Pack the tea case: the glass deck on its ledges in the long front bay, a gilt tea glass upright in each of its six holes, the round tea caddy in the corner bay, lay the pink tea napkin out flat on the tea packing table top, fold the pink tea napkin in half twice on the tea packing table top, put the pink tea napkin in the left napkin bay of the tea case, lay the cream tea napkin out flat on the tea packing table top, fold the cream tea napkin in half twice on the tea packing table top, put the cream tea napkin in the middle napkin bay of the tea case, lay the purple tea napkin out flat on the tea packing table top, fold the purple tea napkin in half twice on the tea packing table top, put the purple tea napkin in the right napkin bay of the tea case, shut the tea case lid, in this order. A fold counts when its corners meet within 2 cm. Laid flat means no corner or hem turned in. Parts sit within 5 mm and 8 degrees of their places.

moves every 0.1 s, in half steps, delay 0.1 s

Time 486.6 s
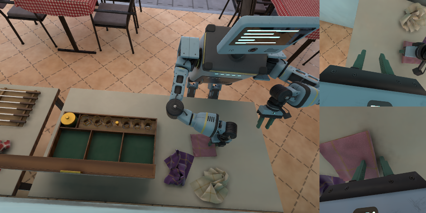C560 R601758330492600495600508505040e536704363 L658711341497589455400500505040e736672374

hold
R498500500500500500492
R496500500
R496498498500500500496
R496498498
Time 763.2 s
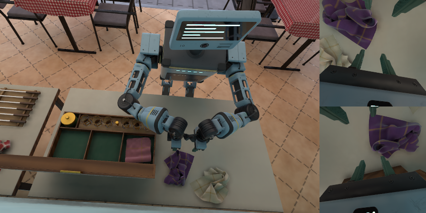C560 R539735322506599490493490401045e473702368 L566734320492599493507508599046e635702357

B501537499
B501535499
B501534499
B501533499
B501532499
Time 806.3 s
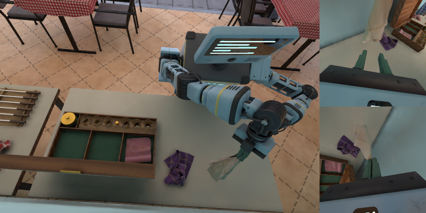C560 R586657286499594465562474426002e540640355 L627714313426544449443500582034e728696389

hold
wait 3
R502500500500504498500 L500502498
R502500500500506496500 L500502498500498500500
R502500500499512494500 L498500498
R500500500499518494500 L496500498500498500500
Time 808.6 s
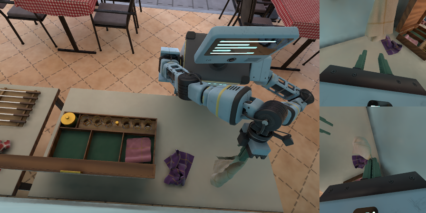C560 R586657286498594465484465408002e541640355 L623714311433542438432500574034e725702384

R500500500499526490500 L494500499
R500500500499526490500 L494500499500496502500
R500500500499526490500 L496500496500494502500
R500500500499526490500 L496500498498494500500
R500500500499528490500 L496500498498496500500
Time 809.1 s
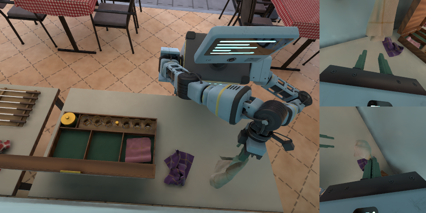C560 R587657286498594465458467415002e541640355 L622714310436540435429500570034e724705382

R502500500499528490500 L496500498500496500500
R502500500499526490500 L494500499500494500500
R500500498499526490500 L494500499
R500500498499526490500 L496500498500496500500
R502500500499528490500 L496500498500494500500
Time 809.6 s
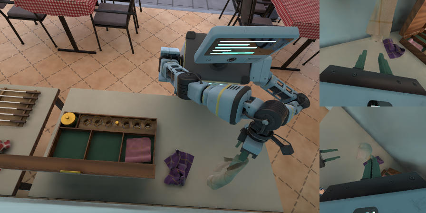C560 R587657286498594465435472429002e541640355 L620714310439540432426500567034e722707381

R502500500499528492500 L496500498498494502500
R500498500499526492500 L496502496
R500498500499526490500 L496502496500496500500
R500500500499526490500 L494500499500494500500
R500500500499526490500 L494500499
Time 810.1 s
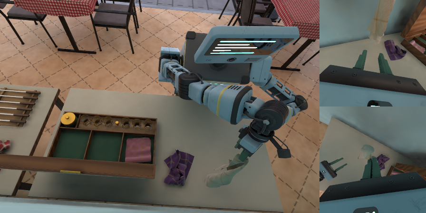C560 R587657286497594465417478449002e542640355 L619715309442539429423500563034e720710379

R502500500499528490500e504494506 L496502496498496500500
R500500500499528490500 L498500496498494500500
R500498500499526490500 L496500498500494502500
R500498500499526490500 L494500497
R502500500499526490500 L494500497500496500500
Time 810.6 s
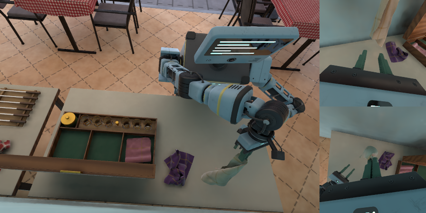C560 R588657286497594465406486470002e542639356 L618715309445538426420500560034e718713377

R502500498499526490500 L496500498498494500500
R500500500499526490500 L496500498498494500500
R500500500499528490500 L496500498500496500500
R500500500499524490500 L496500498500496500500
R500500500499520492500 L498500498
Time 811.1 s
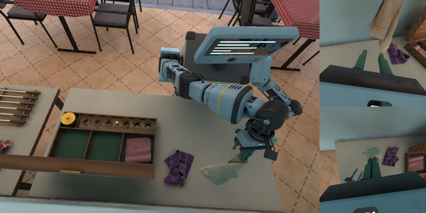C560 R588657286497594465400495495002e542640356 L617715308448538424417500556034e715715375

R500500498500514496500 L498500498500498500500
R500500500502508498500
R500500500500504498500 L498500500
hold
hold
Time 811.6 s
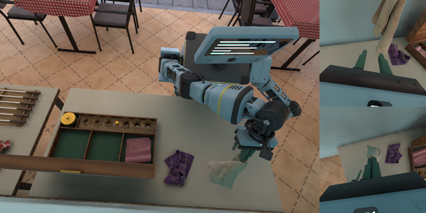C560 R588657286497594465400499506002e543640356 L616715308449538423416500555034e714716374

hold
hold
hold
hold
hold
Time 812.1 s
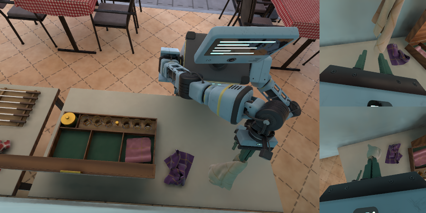C560 R588657286497594465400499506002e542640356 L616715308449538423416500555034e714717374

hold
hold
hold
hold
hold
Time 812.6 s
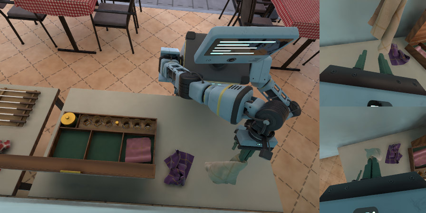C560 R588657286497594465400499506002e542640356 L616715308449538423416500555034e714717374

hold
hold
hold
hold
hold
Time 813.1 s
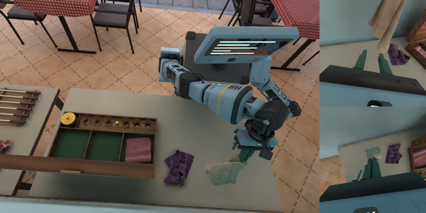C560 R588657286497594465400499506002e542640356 L616715308449538423416500555034e714717374

hold
hold
hold
hold
hold
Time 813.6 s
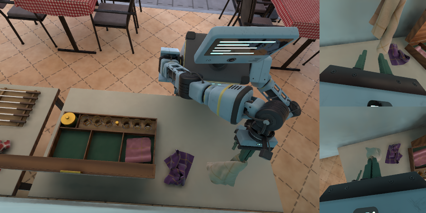C560 R588657286497594465400499506002e542640356 L616715308449538423416500555034e714717374

hold
hold
hold
hold
hold
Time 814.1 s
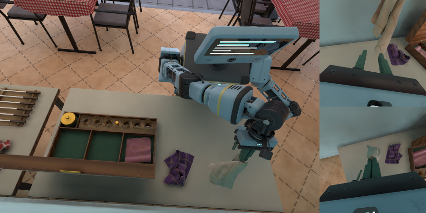C560 R588657286497594465400499506002e542640356 L616715308449538423416500555034e714717374

hold
hold
hold
hold
hold
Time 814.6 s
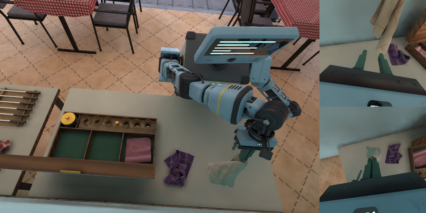C560 R588657286497594465400499506002e542640356 L616715308449538423416500555034e714717374

hold
hold
hold
hold
hold
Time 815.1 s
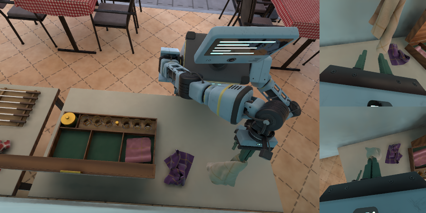C560 R588657286497594465400499506002e542640356 L616715308449538423416500555034e714717374

hold
hold
hold
R500500500500498500500 L502500500
R500500500500494500500 L502498498
R500500500500490500500 L502498498500504502500
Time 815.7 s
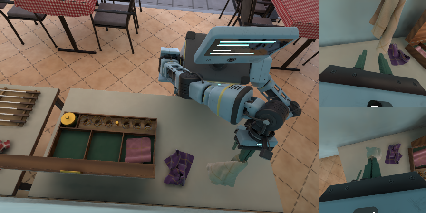C560 R588657286498594465400499504002e542640356 L616714307449538423416500555034e714716374

R500500500500484500500 L504498496500506502500
R500500500502478500500 L506498496500508500500
R498500500502476500500 L505498494500508498500
R498500500500474500500 L505498494500508500500
R500500502500474500500 L506496496500508500500
